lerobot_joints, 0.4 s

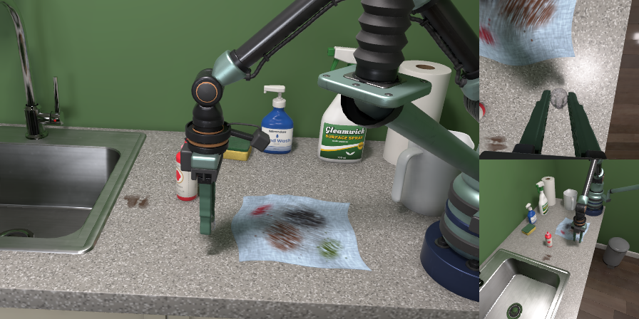R joints -43 38 95 47 3, 331 312 62, 0 0 -100, -65 76 0, 26. Camera -197 766 527, 63 -63 -45, -69 -72 4
{"j1.pos": -43.3, "j2.pos": 38.2, "j3.pos": 94.8, "j4.pos": 47.2, "j5.pos": 2.7, "grip.pos": 32}

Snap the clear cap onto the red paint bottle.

{"j1.pos": -37.6, "j2.pos": 29.8, "j3.pos": 89.9, "j4.pos": 58.3, "j5.pos": 2.6, "grip.pos": 0}
